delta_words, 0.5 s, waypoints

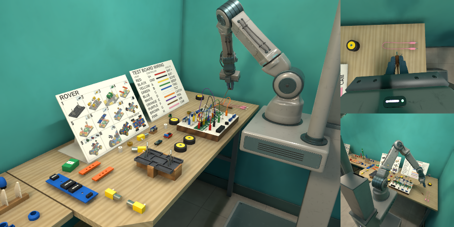R 378 463 1575, 23 88 42, 88 -1 -47, 10. Base. Camera 609, 1 38 93, 100 -2 0

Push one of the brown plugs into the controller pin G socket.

R left 1 up 48 away 3 tipnear 9 ccw 34 tipleft 2 close 10 B500500500
